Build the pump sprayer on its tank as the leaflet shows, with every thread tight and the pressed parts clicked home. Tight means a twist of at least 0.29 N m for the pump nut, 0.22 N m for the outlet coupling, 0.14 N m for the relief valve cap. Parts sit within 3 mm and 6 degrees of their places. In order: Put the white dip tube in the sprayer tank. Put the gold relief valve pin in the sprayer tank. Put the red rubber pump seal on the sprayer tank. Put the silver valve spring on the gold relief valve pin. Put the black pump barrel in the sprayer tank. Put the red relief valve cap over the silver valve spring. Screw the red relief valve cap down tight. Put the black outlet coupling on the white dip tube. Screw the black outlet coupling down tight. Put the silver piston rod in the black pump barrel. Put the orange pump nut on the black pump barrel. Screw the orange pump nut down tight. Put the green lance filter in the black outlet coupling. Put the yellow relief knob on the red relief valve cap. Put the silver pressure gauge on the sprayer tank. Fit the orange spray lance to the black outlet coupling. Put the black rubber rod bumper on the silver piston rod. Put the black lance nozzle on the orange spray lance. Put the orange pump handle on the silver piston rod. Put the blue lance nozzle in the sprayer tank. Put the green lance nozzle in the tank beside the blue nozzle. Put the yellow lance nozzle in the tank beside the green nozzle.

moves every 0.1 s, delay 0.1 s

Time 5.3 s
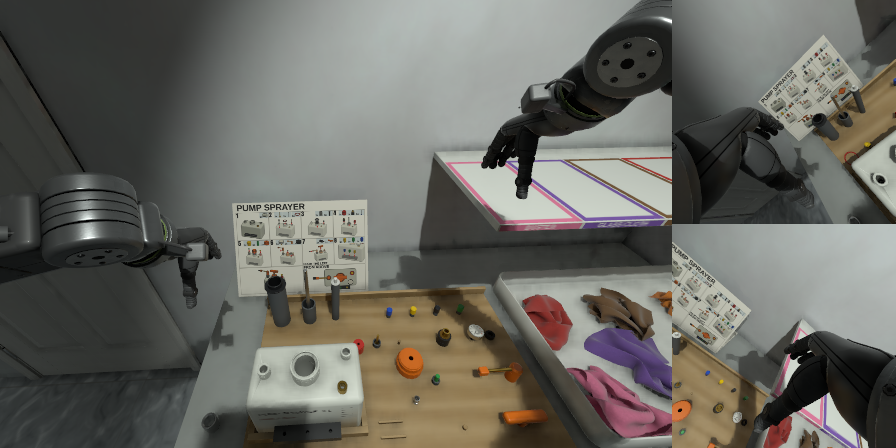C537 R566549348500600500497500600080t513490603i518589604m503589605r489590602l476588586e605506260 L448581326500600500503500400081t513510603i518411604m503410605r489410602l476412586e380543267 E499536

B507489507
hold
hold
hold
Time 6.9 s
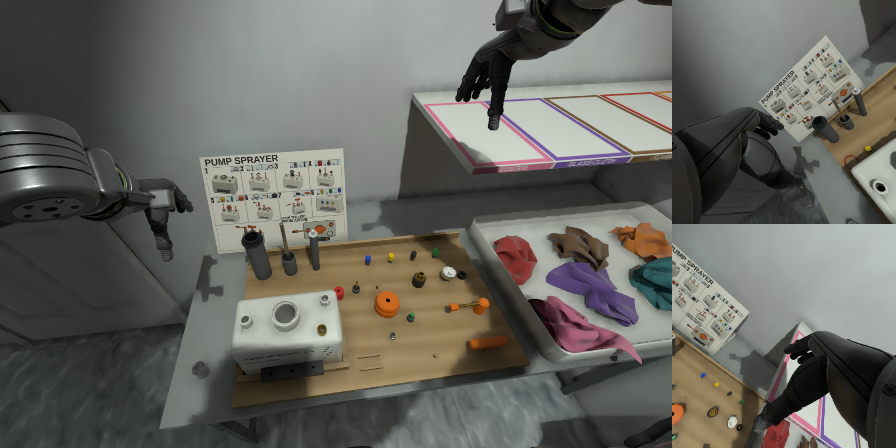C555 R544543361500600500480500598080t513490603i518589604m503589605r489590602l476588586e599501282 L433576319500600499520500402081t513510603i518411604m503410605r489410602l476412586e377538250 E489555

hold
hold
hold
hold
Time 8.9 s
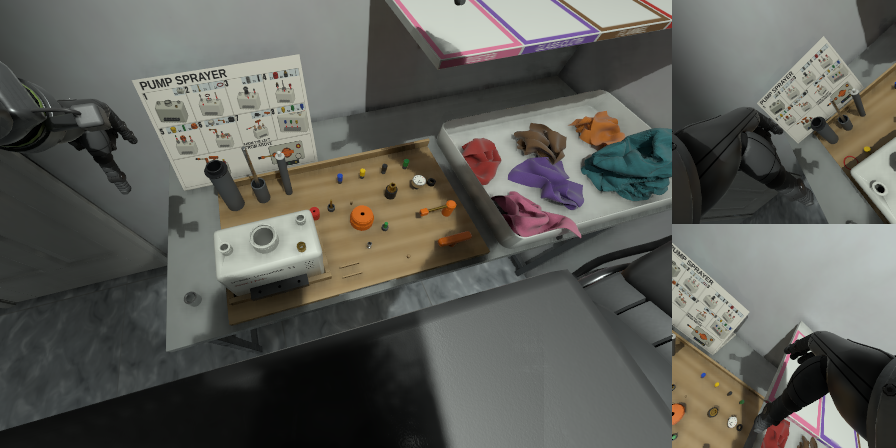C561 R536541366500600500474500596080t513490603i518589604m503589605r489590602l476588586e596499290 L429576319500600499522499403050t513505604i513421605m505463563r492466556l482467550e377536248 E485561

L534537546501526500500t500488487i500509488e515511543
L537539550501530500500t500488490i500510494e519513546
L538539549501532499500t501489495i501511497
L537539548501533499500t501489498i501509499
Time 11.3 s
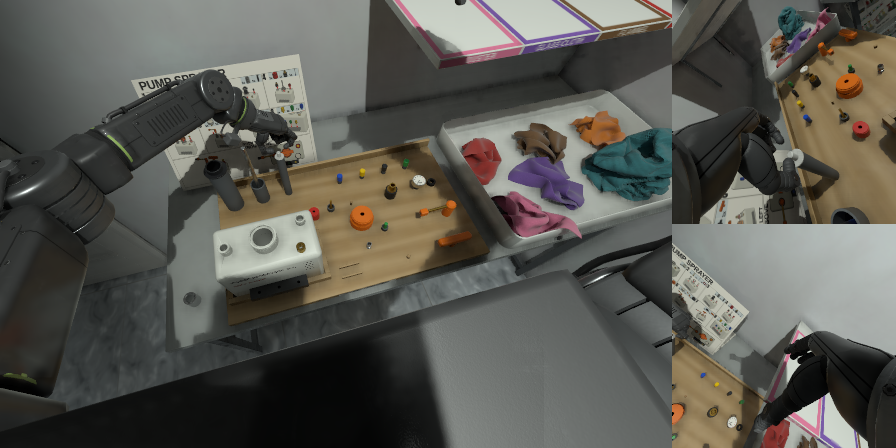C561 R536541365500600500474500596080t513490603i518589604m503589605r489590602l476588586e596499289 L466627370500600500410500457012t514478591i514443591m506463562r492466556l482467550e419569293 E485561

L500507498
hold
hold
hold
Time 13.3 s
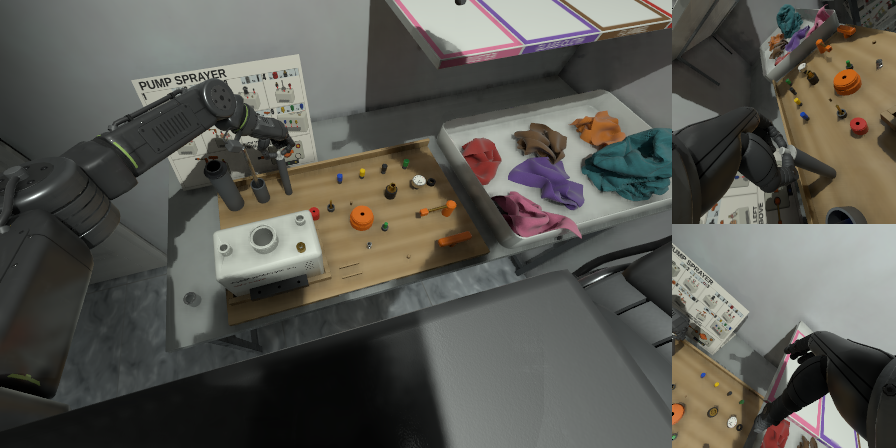C561 R536541365500600500474500596080t513490603i518589604m503589605r489590602l476588586e596499289 L466629369500600500410500457002t515473591i516453592m506463562r492466556l482467550e419570293 E485561

Lt500499499i500501499r500500499
Lt500497498i500503498m500500499r500500498l501500499
Lt500495497i500504497m500500497r500500497l501500498
L499499499
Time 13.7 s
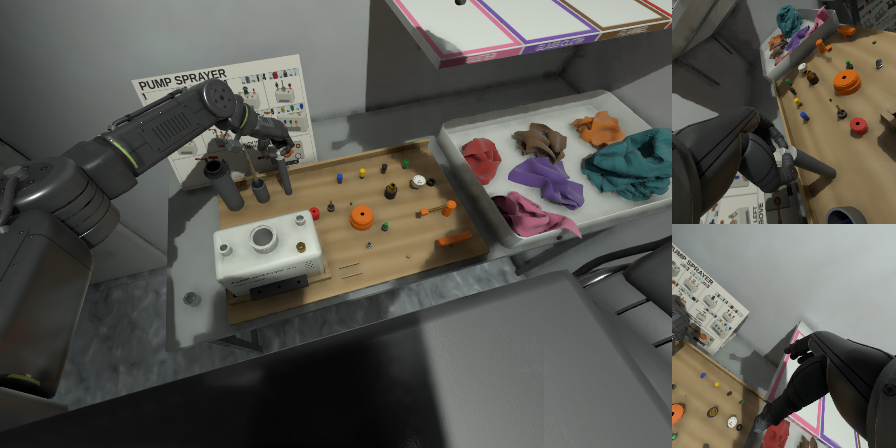C561 R536541365500600500474500596080t513490603i518589604m503589605r489590602l476588586e596499289 L466629369500600500410500457001t515472590i516454592m506463561r492466554l482467549e419570293 E485561

L499493498t501494498i501505498m500500497r500500498l500500498
L498484498m500500497r500500498l500500498e497489502
L498473498t501495498i501505497r500500498
L499464498m500500497r500500498l501500498
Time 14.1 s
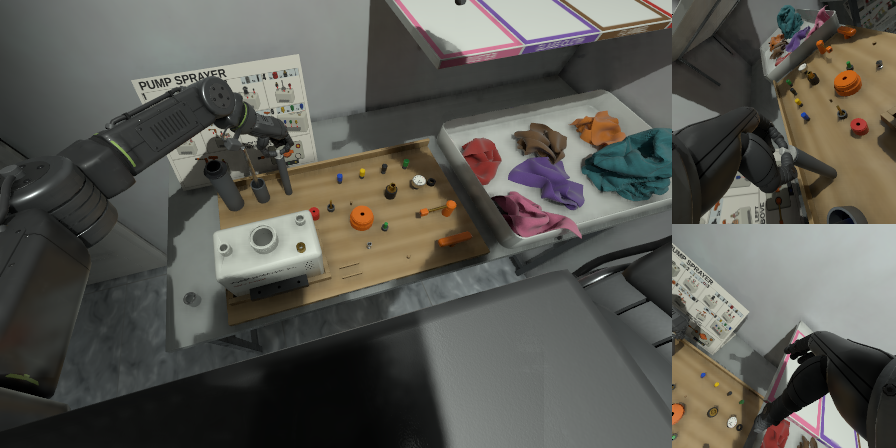C561 R536541365500600500474500596080t513490603i518589604m503589605r489590602l476588586e596499289 L466625369500600500410500457000t515471590i516454592m506463557r492466552l482467547e417567293 E485561

L500459499
L500456500m500500498r500500498l500500498
L500456500m500500498r500500498
L500455499e498475502
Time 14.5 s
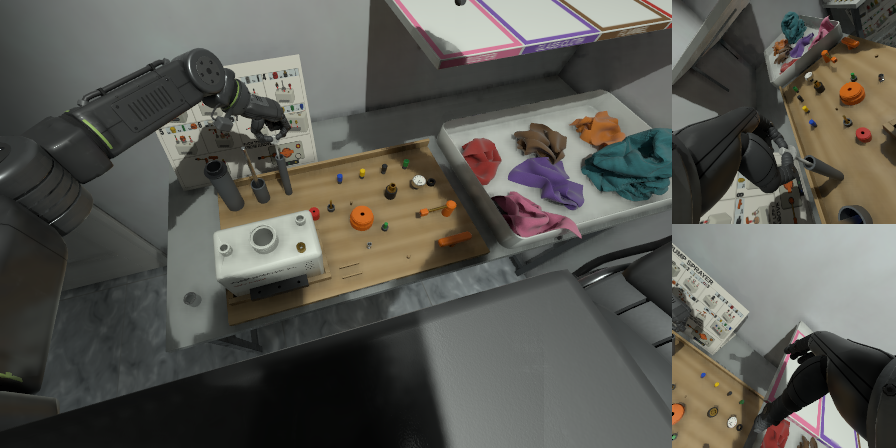C561 R536541365500600500474500596080t513490603i518589604m503589605r489590602l476588586e596499289 L466610370500600500410500457000t515471590i516454592m506463555r492466550l482467545e415560293 E485561

L499456498m500499498r500499498l500499499
L500458498
L500461498
L500466499
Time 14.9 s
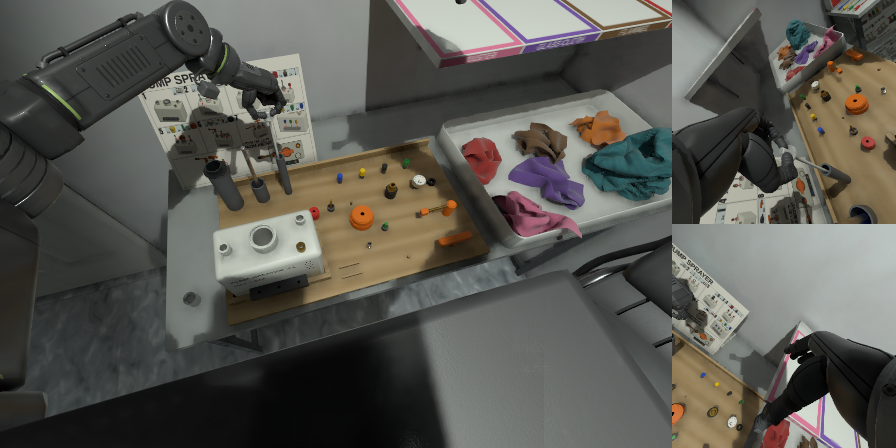C561 R536541365500600500474500596080t513490603i518589604m503589605r489590602l476588586e596499289 L466597370500600501410500457001t515471590i516454592m506462553r492466548l482466544e414551293 E485561

L500477499r499499499l500499499
L500488499
hold
hold
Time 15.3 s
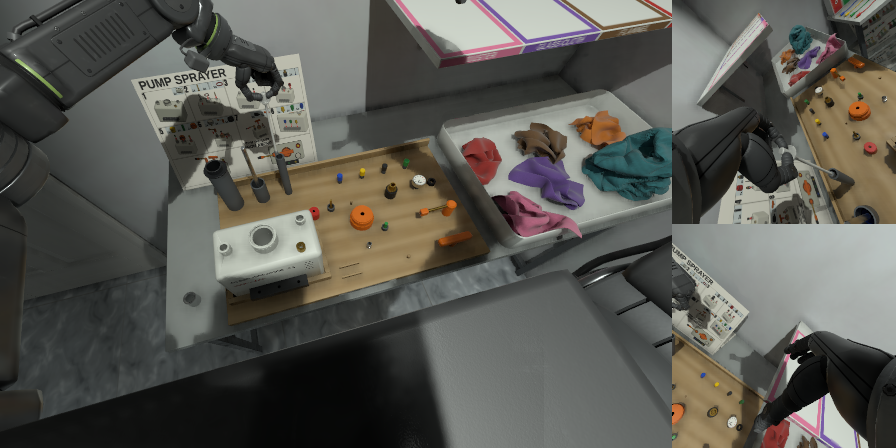C561 R536541365500600500474500596080t513490603i518589604m503589605r489590602l476588586e596499289 L466589370500600500410500457001t515471590i516454592m506462553r491465547l482465543e414548294 E485561

L499499498
hold
L497492491
L494484483
L488480469501500500500
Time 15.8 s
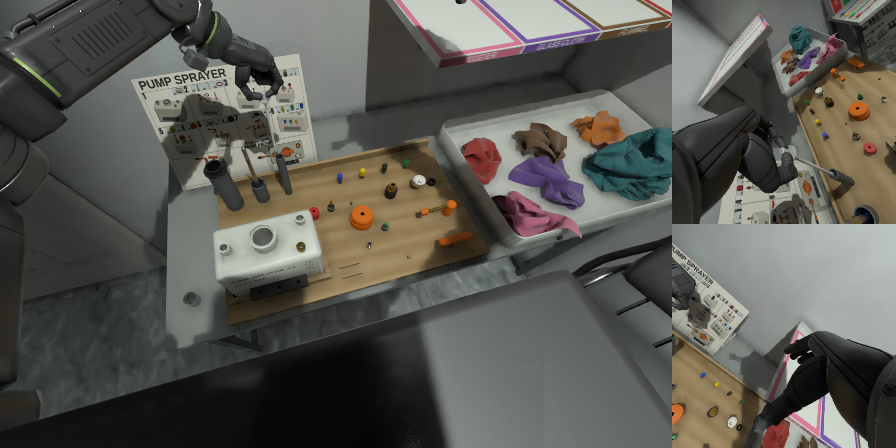C561 R536541365500600500474500596080t513490603i518589604m503589605r489590602l476588586e596499289 L465587368500600500410500457001t515471590i516454592m506462553r491465547l482465543e412547292 E485561

L483481457e461489474
L481486449501500499500e457491468
L480490447e459493465
L481494446e462497463
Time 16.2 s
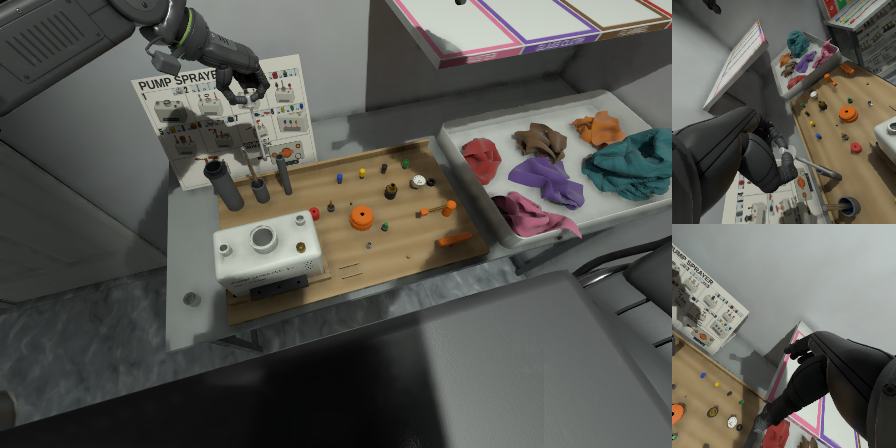C561 R536541365500600500474500596080t513490603i518589604m503589605r489590602l476588586e596499289 L461583355500600503410501456001t515471590i516454592m506462553r491465547l482465543e397544281 E485561

L481495446499500499500e464499460
L481497446500500499500e466501457
L480500445e469502456
L480503444500501499500e472503454
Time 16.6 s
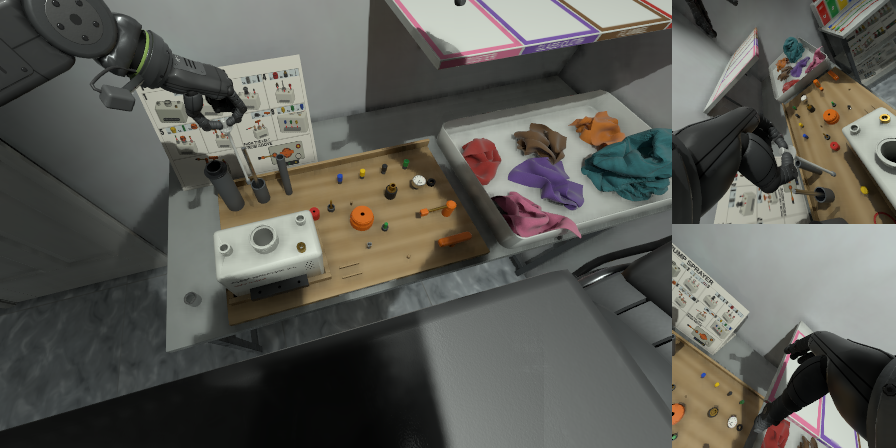C561 R536541365500600500474500596080t513490603i518589604m503589605r489590602l476588586e596499289 L453581334501600504410502456001t515471590i516454592m506462553r491465547l482465543e385543266 E485561

L480504444
L481507444
L482510446499500499500
L487515457
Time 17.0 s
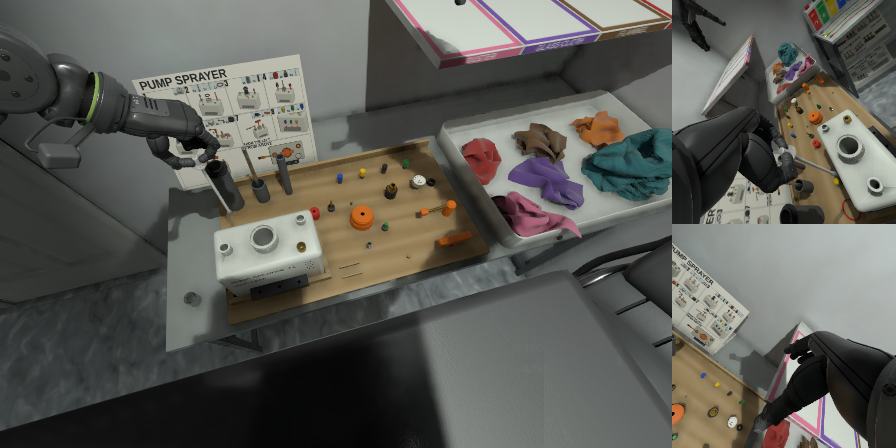C561 R536541365500600500474500596080t513490603i518589604m503589605r489590602l476588586e596499289 L447583318502600505410504457001t515471590i516454592m506462553r491465547l482465543e376546249 E485561

L492518470499501499500
L497515484
L499509493
hold
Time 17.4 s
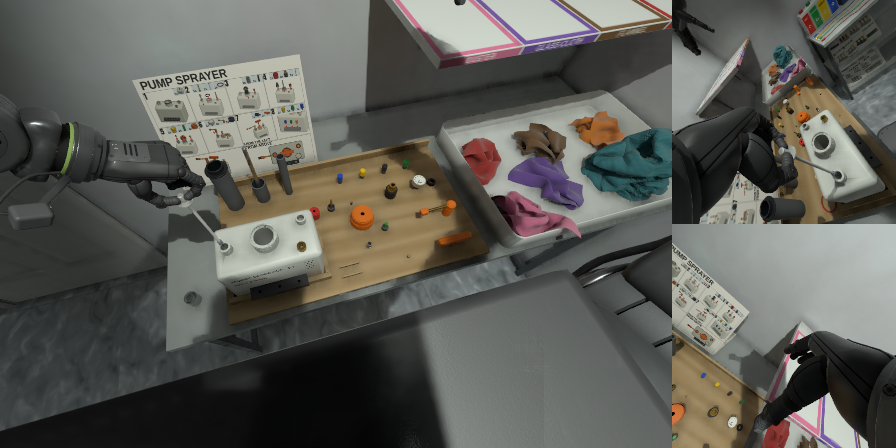C561 R536541366500600500474500596080t513490603i518589604m503589605r489590602l476588586e596499290 L445588308503600504410504457001t515471590i516454592m506462553r491465547l482465543e374548241 E485561

hold
hold
hold
hold
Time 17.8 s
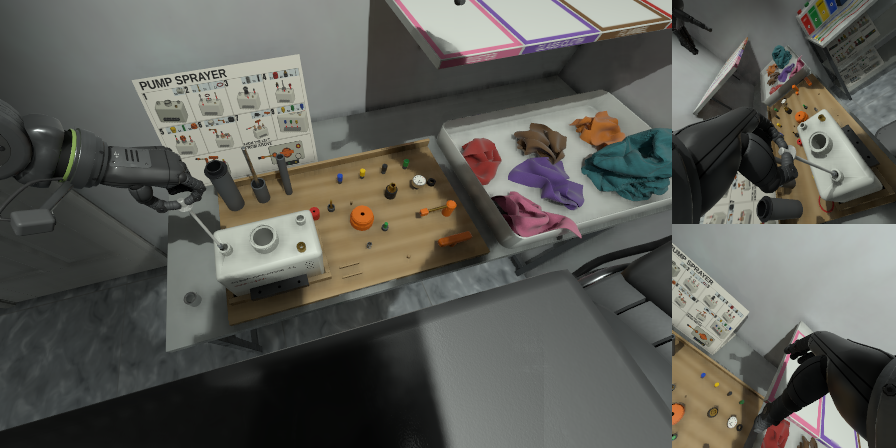C561 R536541365500600500474500596080t513490603i518589604m503589605r489590602l476588586e596499289 L444589308503600504410504457001t515471590i516454592m506462553r491465547l482465543e374548241 E485561

hold
L501500500
hold
hold
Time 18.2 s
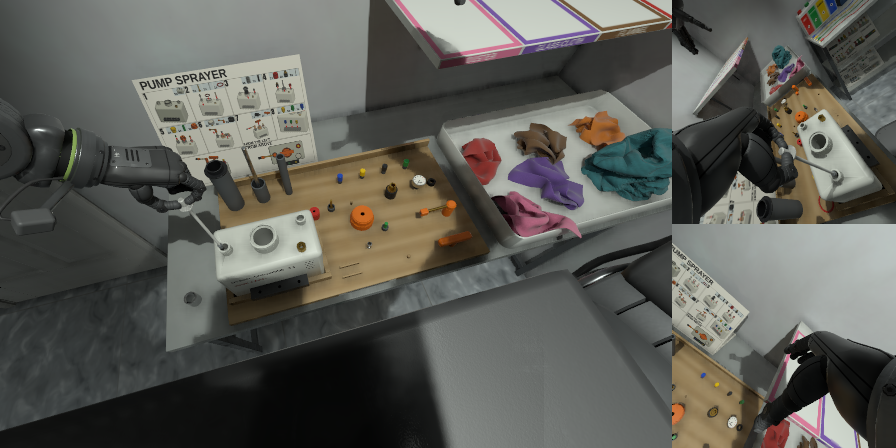C561 R536541366500600500474500596080t513490603i518589604m503589605r489590602l476588586e596499289 L445589308503600504410504457001t515471590i516454592m506462553r491465547l482465543e374548241 E485561

hold
L501501498502500500500
L501504498503500501500
L501506498
L501507498
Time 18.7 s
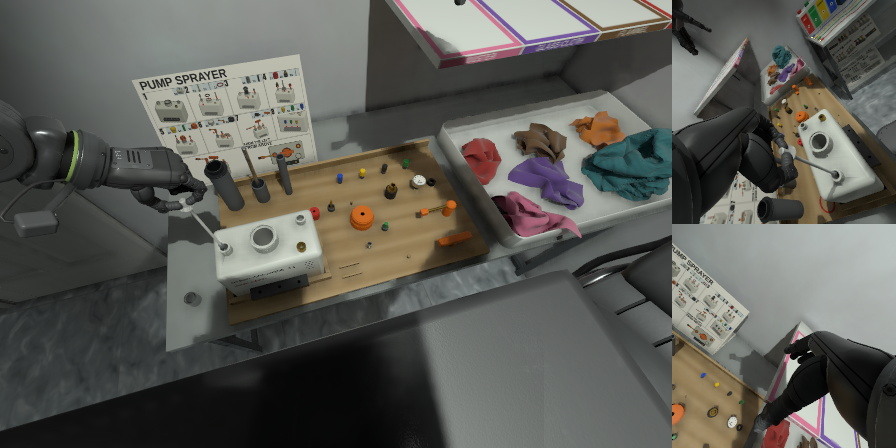C561 R536541365500600500474500596080t513490603i518589604m503589605r489590602l476588586e596499290 L445590308502600506410504457001t515471590i516454592m506462553r491465547l482465543e374549241 E485561

L501509498
L500510499
L500507499
hold
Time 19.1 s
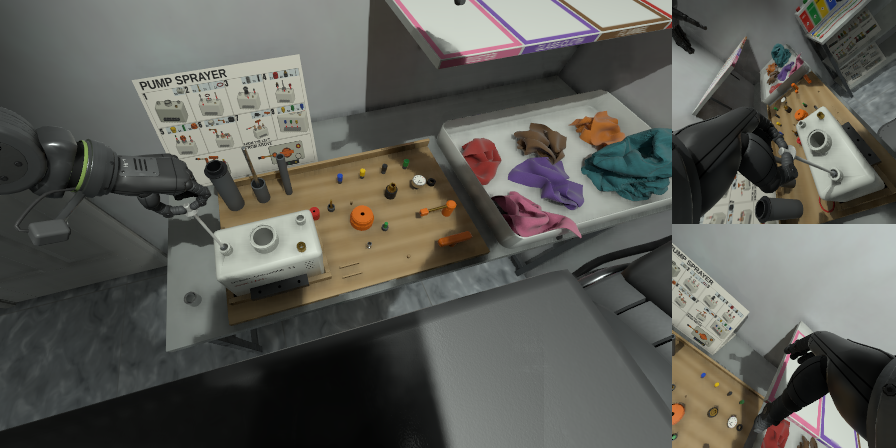C561 R536541366500600500474500596080t513490603i518589604m503589605r489590602l476588586e596499290 L445593308502600506410504457001t515471590i516454592m506462553r491465547l482465543e374550241 E485561

hold
hold
L501508499501500500500
L502518499
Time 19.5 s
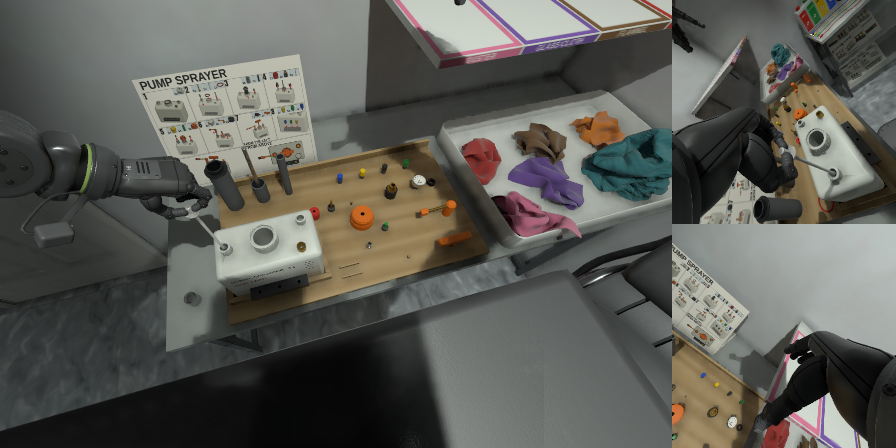C561 R536541366500600500474500596080t513490603i518589604m503589605r489590602l476588586e596499290 L445594308502600506410505457001t515471590i516454592m506462553r491465547l482465543e374550241 E485561

L502529499
L502534499
L501539500e500510503
L501542500e501511505
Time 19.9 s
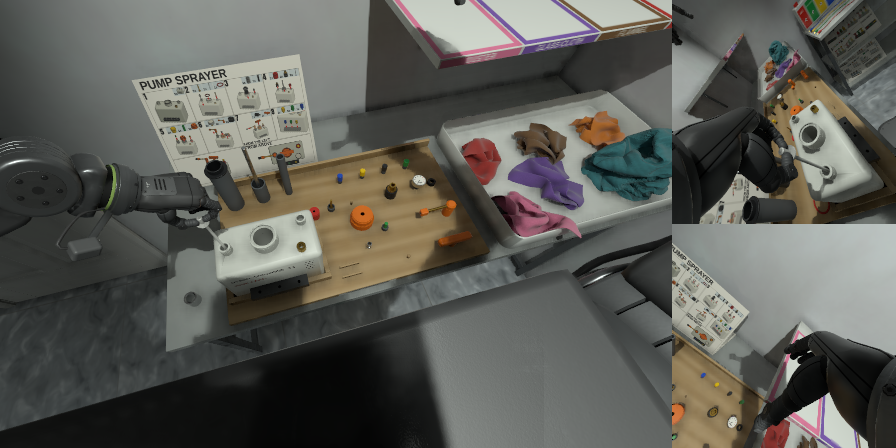C561 R536541366500600500474500596080t513490603i518589604m503589605r489590602l476588586e596499290 L445605308502600507410505457001t515471590i516454592m506462553r491465547l482465543e374554241 E485561

L500544500e501512505
L500543499
L500537499
L500529498
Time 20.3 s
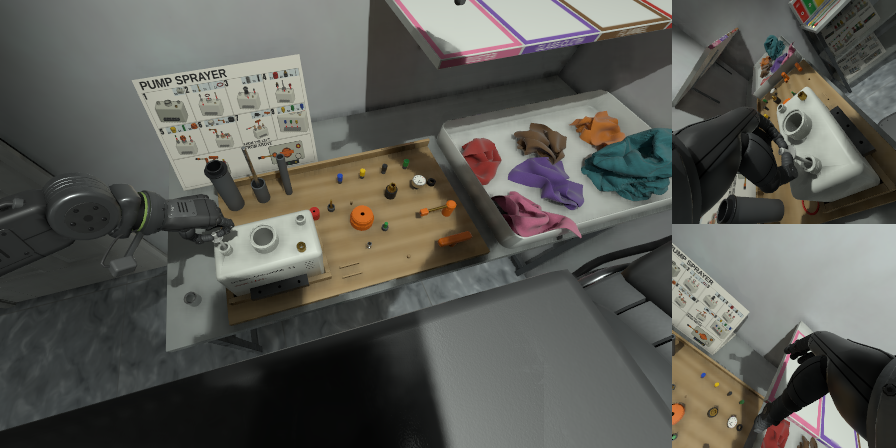C561 R536541366500600500474500596080t513490603i518589604m503589605r489590602l476588586e596499289 L445621308502600507410505457001t515471590i516454592m506462553r491465547l482465543e375559244 E485561

L499521498501499500500
L500516498
hold
L500504499
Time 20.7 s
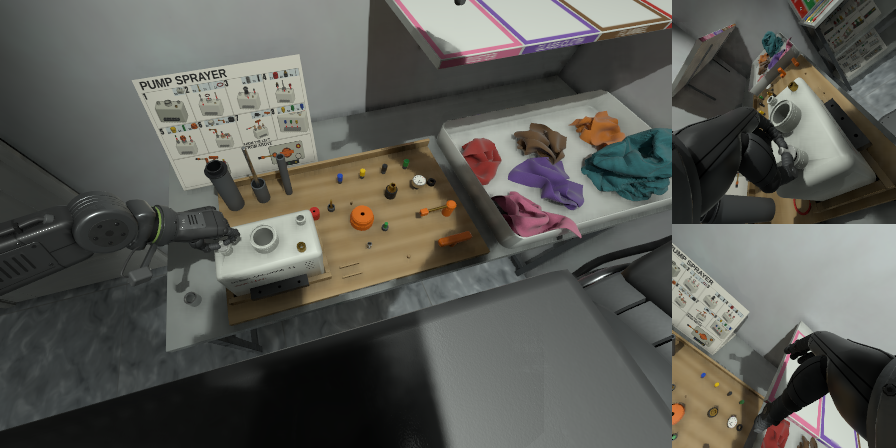C561 R536541365500600500474500596080t513490603i518589604m503589605r489590602l476588586e596499290 L445627308502600507410505457001t515472590i516454591m506462553r491465547l482465543e376561244 E485561

hold
hold
hold
Lt500496499i501504498r500499500
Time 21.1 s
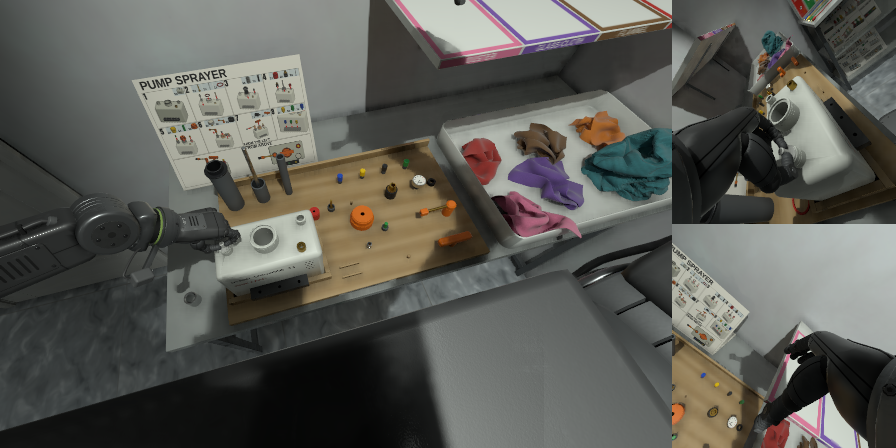C561 R536541366500600500474500596080t513490603i518589604m503589605r489590602l476588586e596499290 L445627308502600507410505457001t515472590i516454591m506462553r491465547l482465543e376561244 E485561

Lt500499499i500501499
Lt500501500i500499500r500501500
Lt500502500r500501500
Lt500502500i500498500
Lt500503500i500497500
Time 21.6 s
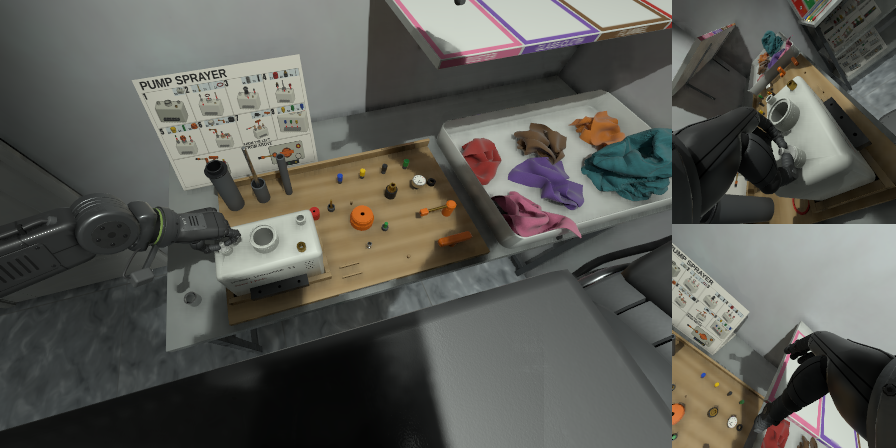C561 R536541366500600500474500596080t513490603i518589604m503589605r489590602l476588586e596499290 L445627308502600508410505457003t515473590i516453591m506462553r491465547l482465543e376561244 E485561

Lt500505500i499493500m500500501r500500501l500501501
Lt500505501i499492500m500501505r500500503l500500502
Lt500503500i499493500r500501503l500501503
Lt499501500m500500505r500501506l501502504
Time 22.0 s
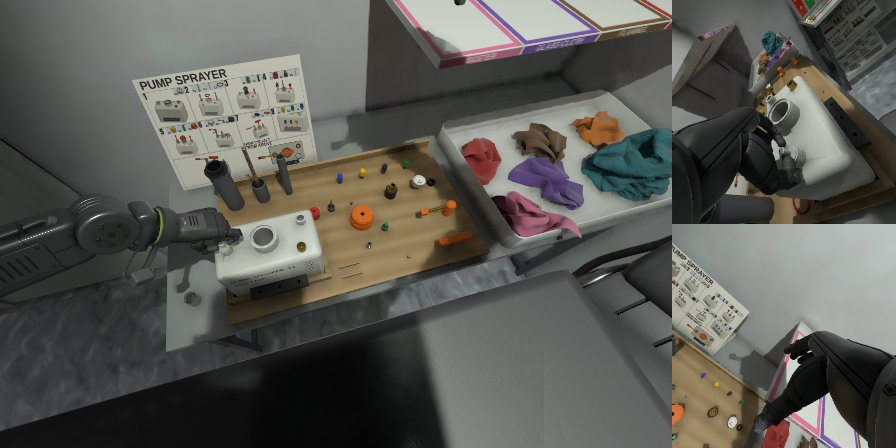C561 R536541366500600500474500596080t513490603i518589604m503589605r489590602l476588586e596499289 L445627308502600507410505457011t515478591i515446591m506463555r491465549l481465544e376561244 E485561

L501498499m500500505l501502504
L501489498
L502480499500499500500m500501503r500500502
L508474505499493500500l500500501
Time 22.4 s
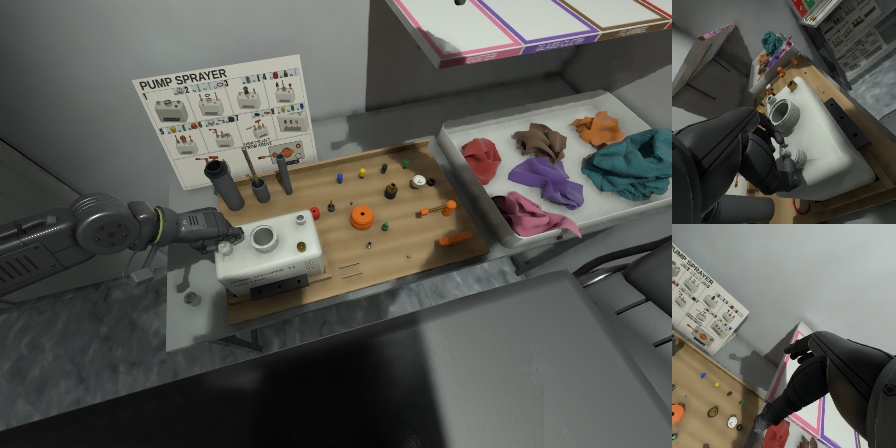C561 R536541365500600500474500596080t513490603i518589604m503589605r489590602l476588586e596499289 L445625308502600508410505457013t514478590i514443591m506463561r491466554l482467549e375560243 E485561

L517475513499485500500r500500501l500500501
L530483526498477500500l500500501
L542492536498472499500
L550501544499469499500
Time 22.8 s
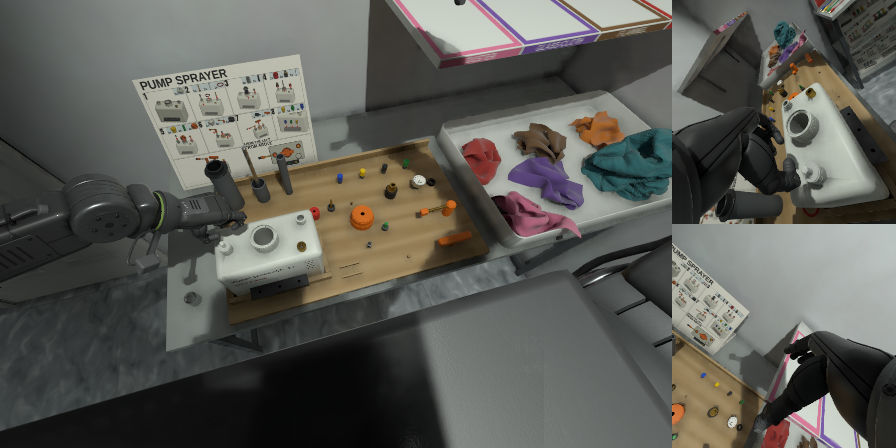C561 R536541366500600500474500596080t513490603i518589604m503589605r489590602l476588586e596499290 L452618314501600505420504440012t514478591i514443591m506464562r492466555l482467550e379560254 E485561

L553507547499468499500e540525564
L553513546500467499500e549529562
L552518545500468499500
L551523543500469499500
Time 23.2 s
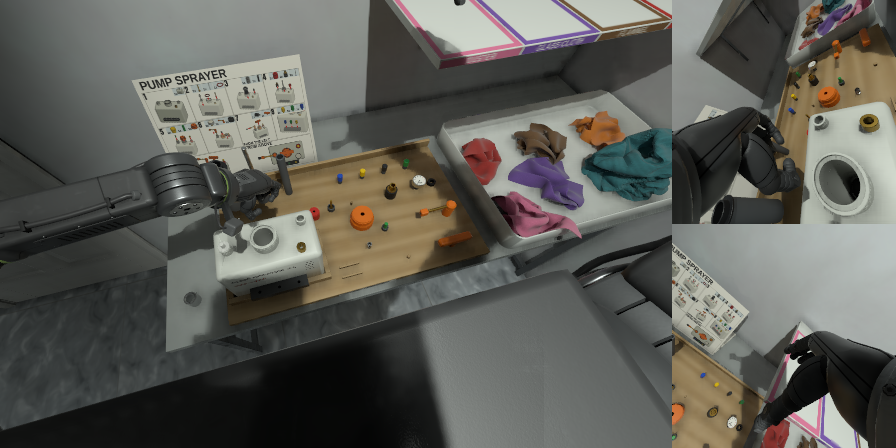C561 R536542365500600500474500596080t513490603i518589604m503589605r489590602l476588586e596499289 L469621330500600503448502415012t514478591i514443591m506464562r492466555l482467550e394570275 E485561

L550527542500470499500
L548534540500471500500e571531536
L544541538500472500500
L538550532500475500500
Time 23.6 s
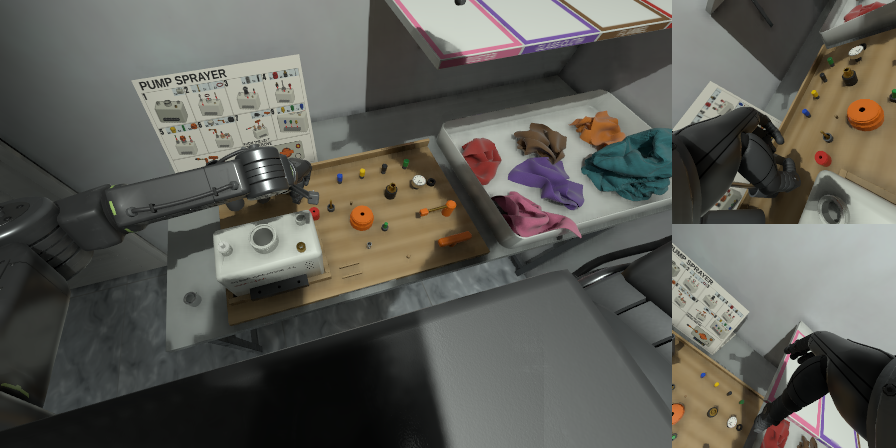C561 R536541365500600500474500596080t513490603i518589604m503589605r489590602l476588586e596499289 L486631345500600501482501402012t514478590i514443591m506464562r492466555l482467550e418581288 E485561

L531556525500478500500
L520553515500484500500
L510544507500489500500e535519497
L502528501501494500500e518510497
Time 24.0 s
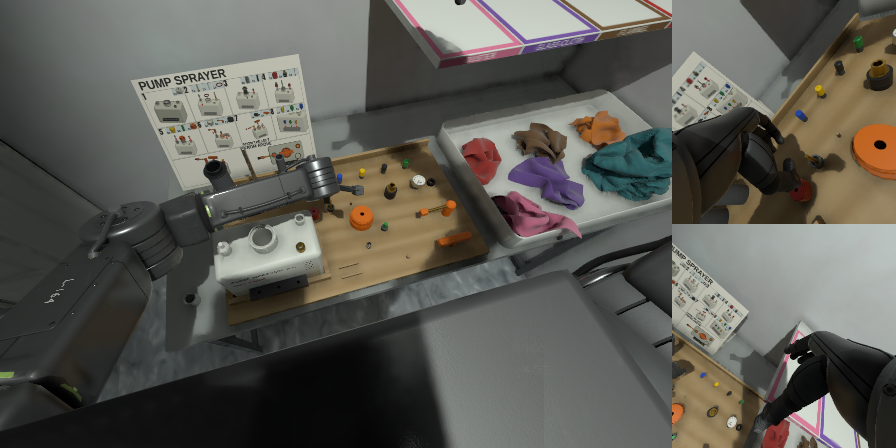C561 R536541365500600500474500596080t513490603i518589604m503589605r489590602l476588586e595499289 L496649354500600499506499400012t514478590i514443591m506464562r492466555l482467550e436590290 E485561

hold
hold
hold
hold
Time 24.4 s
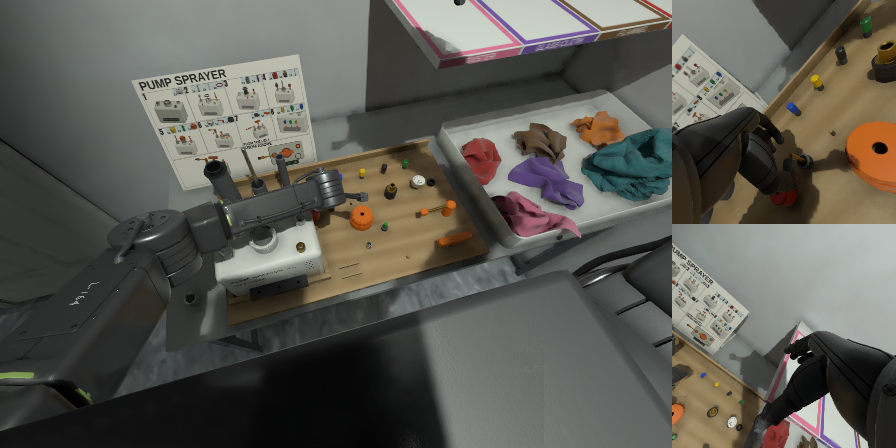C561 R536541365500600500474500596080t513490603i518589604m503589605r489590602l476588586e596499289 L497655354500600500510500401012t514478590i514443591m506464562r492466555l482467550e438591289 E485561

hold
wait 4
L498505499
L497511499
L497515499
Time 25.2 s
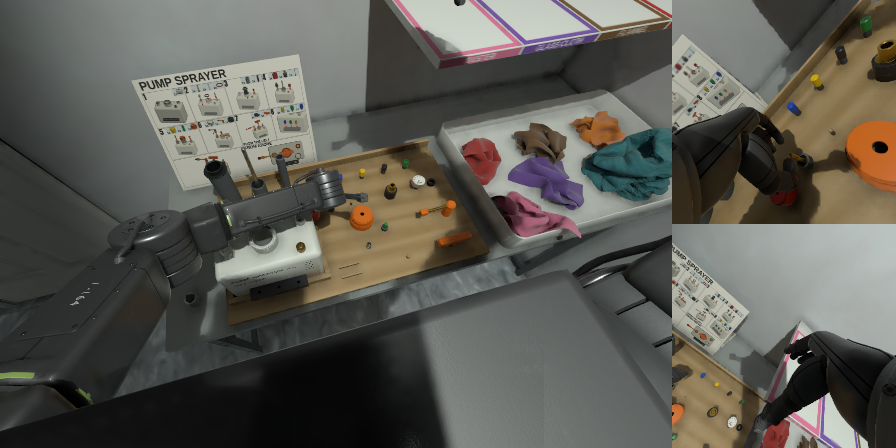C561 R536541365500600500474500596080t513490603i518589604m503589605r489590602l476588586e596499289 L496656354500600500510500401012t514478590i514443591m506464562r492466555l482467550e438592289 E485561

L498514499
L499509498500500500500
hold
hold
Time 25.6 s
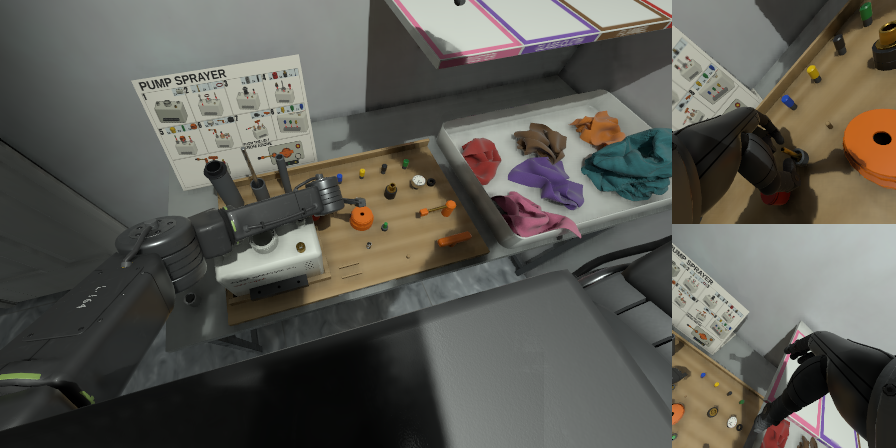C561 R536541365500600500474500596080t513490603i518589604m503589605r489590602l476588586e596499289 L496660354500600500510500401012t514478590i514443591m506464562r492466555l482467550e439594288 E485561

hold
L500499499
L500500500
hold
L500499500
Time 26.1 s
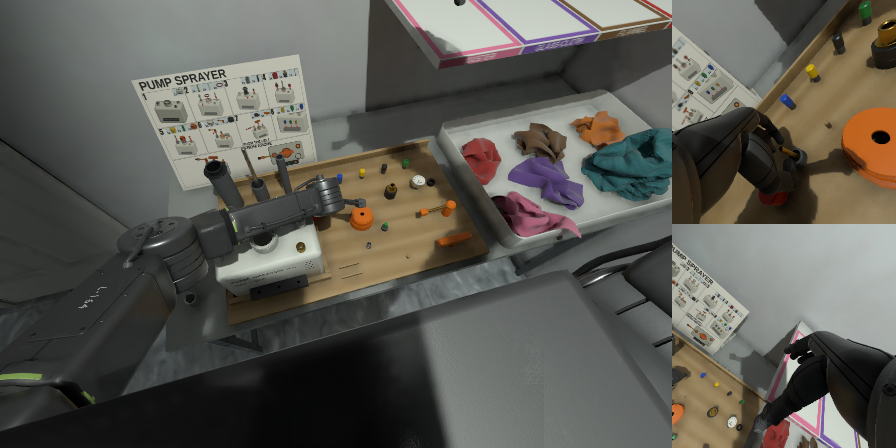C561 R536541365500600500474500596080t513490603i518589604m503589605r489590602l476588586e596499289 L496661355500600500510500401012t514478590i514443591m506464562r492466555l482467550e440594288 E485561

L500499499
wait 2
Lt500497500i500503500
Lt500495500i500505500
hold
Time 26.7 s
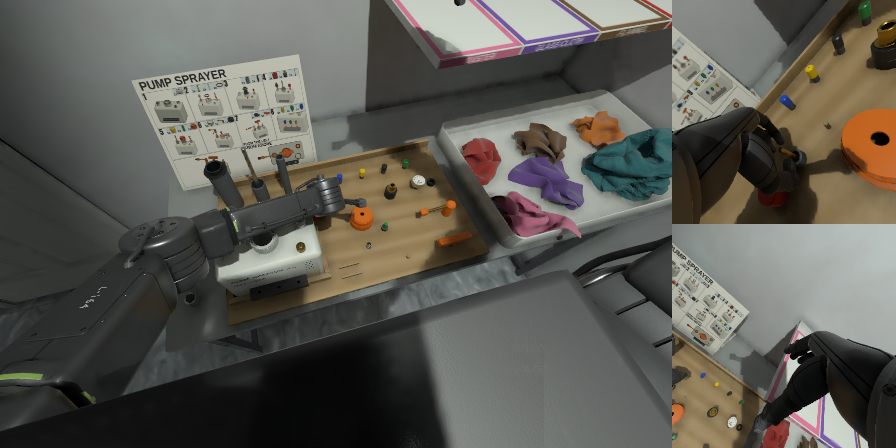C561 R536541365500600500474500596080t513490603i518589604m503589605r489590602l476588586e596499289 L496661355500600500510500401009t514476591i515445592m506464562r492466555l482467550e440594288 E485561

Li501505500
Li501505500
Lt501499500i501505500
Lt500498500i500505500
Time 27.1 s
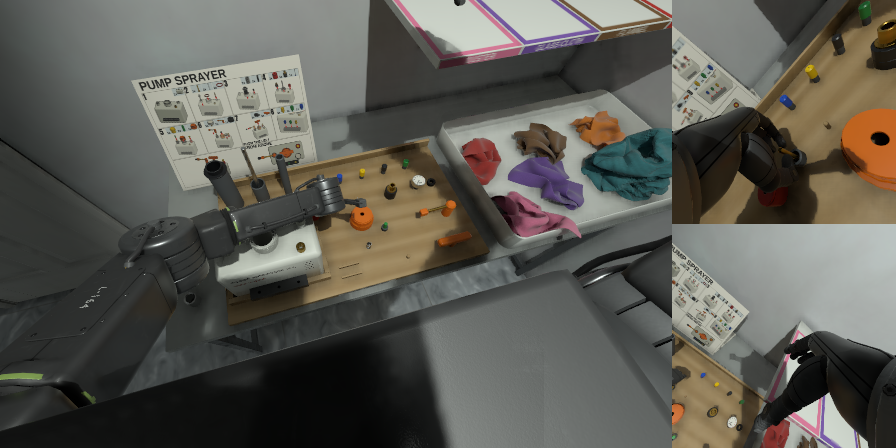C561 R536541365500600500474500596080t513490603i518589604m503589605r489590602l476588586e596499289 L496661355500600500510500401003t514473591i516451592m506464562r492466555l482467550e440594288 E485561

Lt500497500i500505500
Lt500496500i500505500
Lt500496500
Lt500499499i500502499
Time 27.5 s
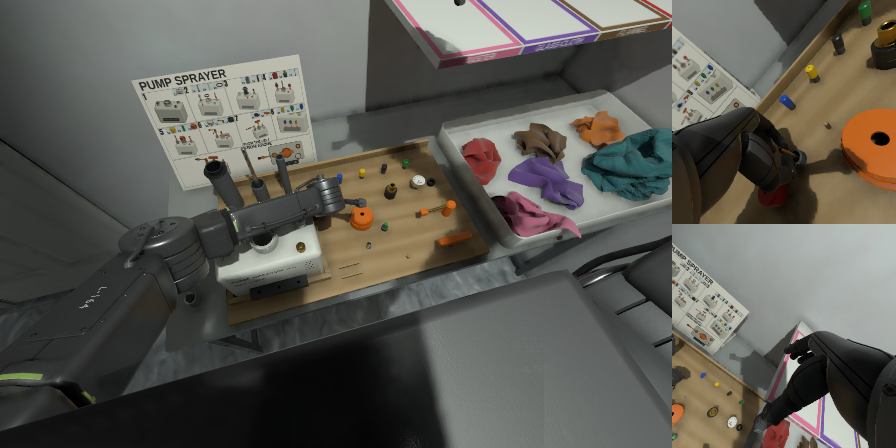C561 R536541365500600500474500596080t513490603i518589604m503589605r489590602l476588586e596499289 L496661355500600500510500401000t514471591i516455593m506464562r492466555l482467550e440594288 E485561

Lt501497497i501503497m500500498r500499498l500500498
L499498499m500500497r500500497l501500498
L499494499t501496498i501504498
L499488499m500500497r500500498l501500498
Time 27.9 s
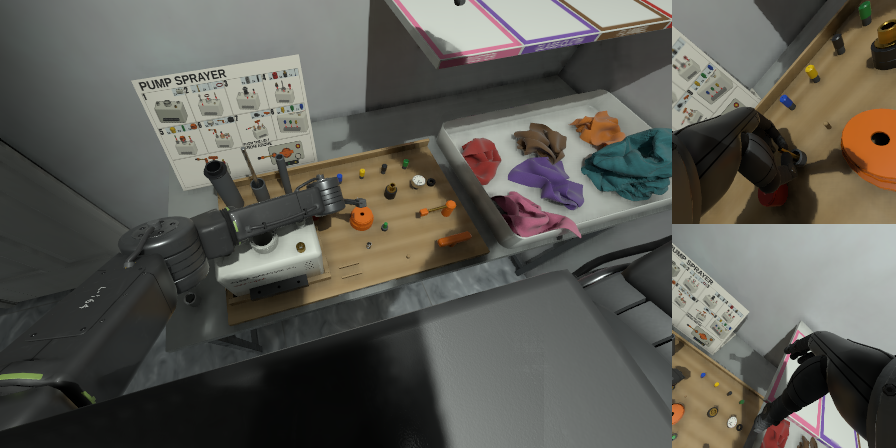C561 R536542365500600500474500596080t513490603i518589604m503589605r489590602l476588586e596499289 L496660355500600500510500401000t515471590i516456591m506464559r492466553l482467548e440593288 E485561

L499483499m500500497r500500498
L500482499
L499486499
Lm500499499r500499499l500499499
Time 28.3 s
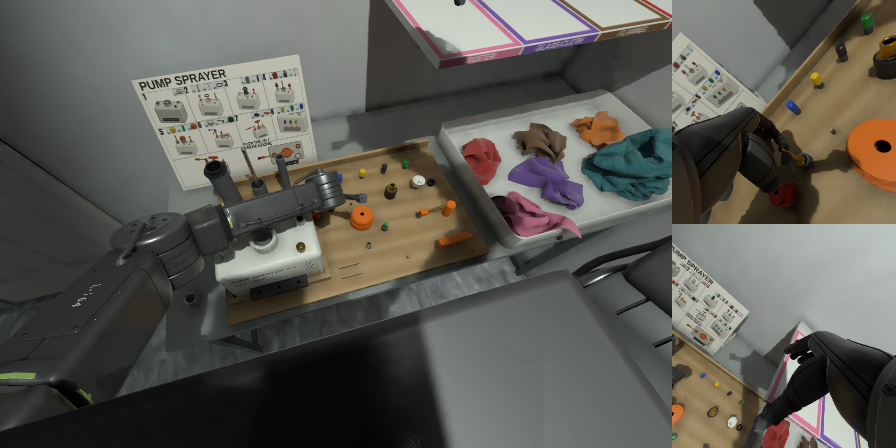C561 R536541365500600500474500596080t513490603i518589604m503589605r489590602l476588586e596499289 L496655355500600500510500401000t515471590i516456592m506464557r492466551l483467546e438592289 E485561

L499497499
hold
hold
L499489497500503500500
L498476494500506500500e485488504
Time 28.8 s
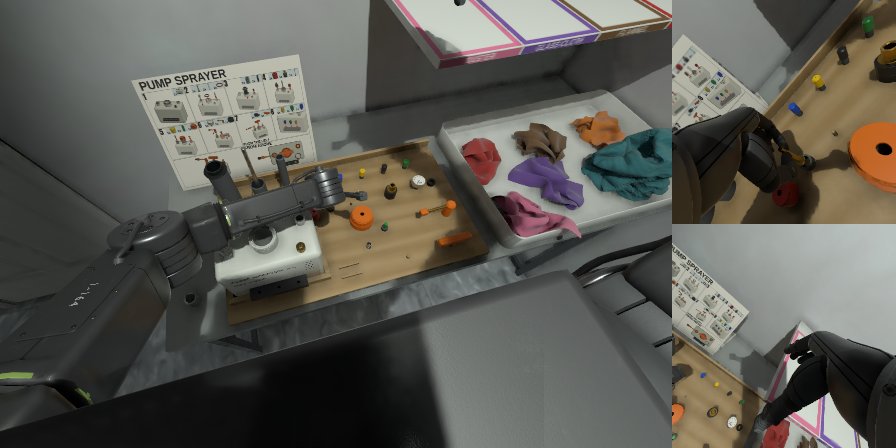C561 R536542365500600500474500596080t513490603i518589604m503589605r489590602l476588586e596499289 L496654355500600500509500400000t515471590i516456592m506463556r492465550l482466546e437591289 E485561

L494462488501511500500e471482504
L490454481502516499500e460477502
L485450474502521499500
L482450469502525499500
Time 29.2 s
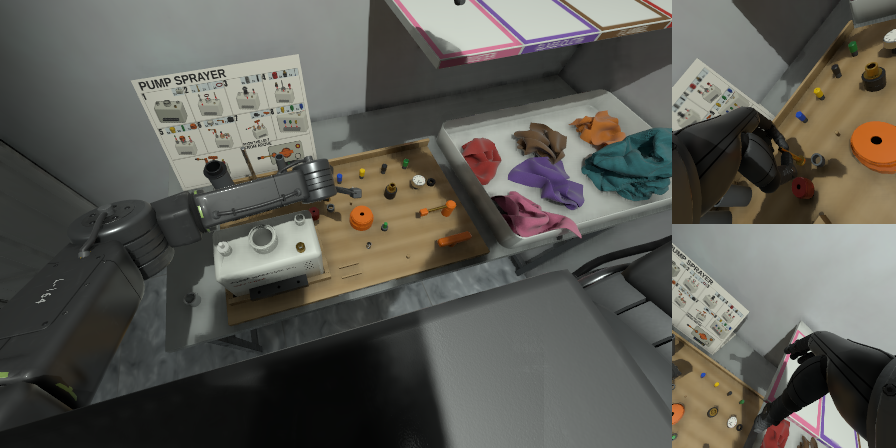C561 R536541365500600500474500596080t513490603i518589604m503589605r489590602l476588586e596499289 L493637348501600502489502401000t515471590i516456592m506463556r492465550l482466546e425584290 E485561

L481455465502527499500
L481460463502528499500
L480465462501528499500
L480469462501528499500
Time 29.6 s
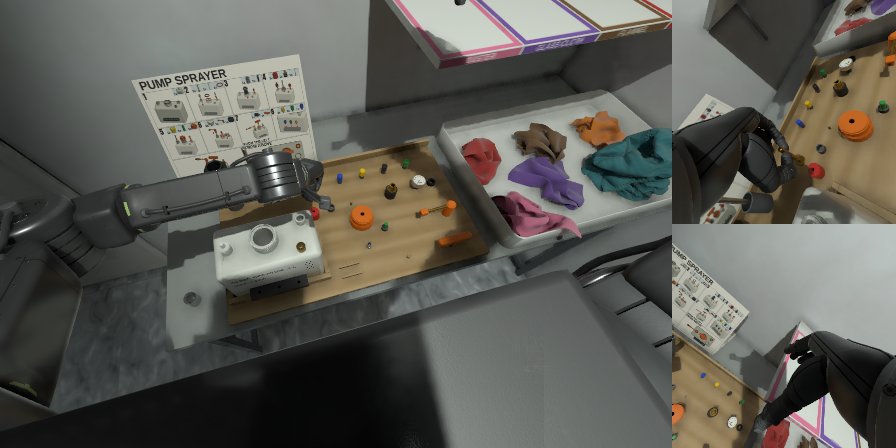C561 R536541365500600500474500596080t513490603i518589604m503589605r489590602l476588586e596499289 L486623336503600505457506410000t515471590i516456592m506463556r492465550l482466546e407576284 E485561

L481477465501527499500
L483485469502525499500e468478479
L488496478501520499500
L493504486501514499500
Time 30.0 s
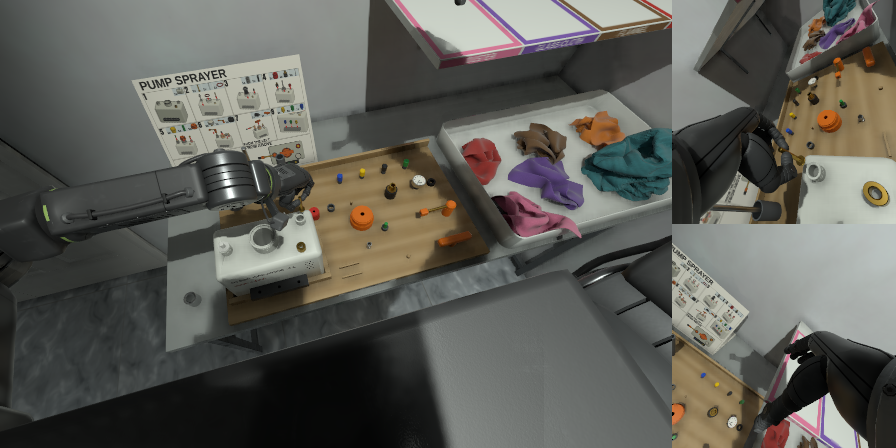C561 R536541365500600500474500596080t513490603i518589604m503589605r489590602l476588586e596499289 L482619327505600507435508424000t515471590i516456592m506463556r492465550l482466546e396569277 E485561

L497506493
L499504496500503500500
L500501498
hold
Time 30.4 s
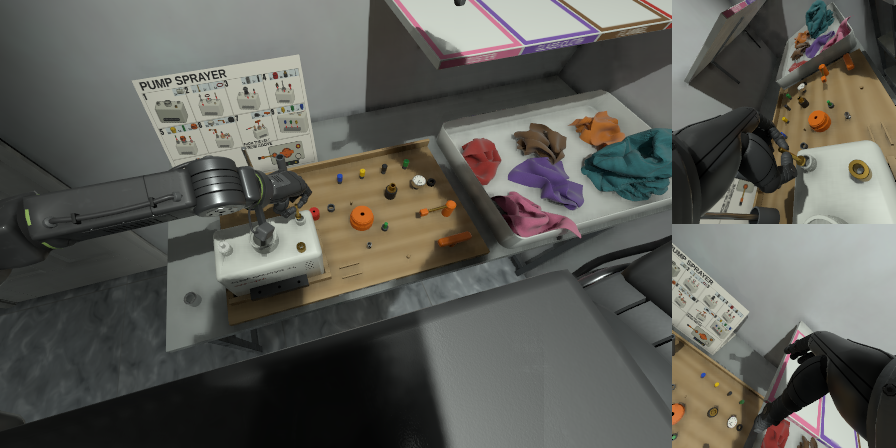C561 R536542365500600500474500596080t513490603i518589604m503589605r489590602l476588586e596499289 L481620326505600506430508429000t515471590i516456592m506463556r492465550l482466546e394569276 E485561

hold
L500501499
L501503499500500499500
hold
L501501499
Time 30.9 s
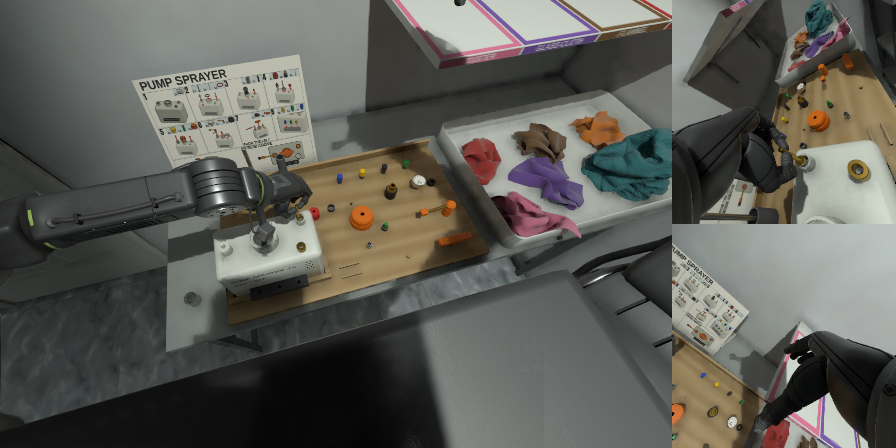C561 R536542365500600500474500596080t513490603i518589604m503589605r489590602l476588586e596499289 L481621326506600506430509429000t515471590i516456592m506463556r492465550l482466546e394569276 E485561

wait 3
L500500499
L500501499501500500500
L500504499
L500506498
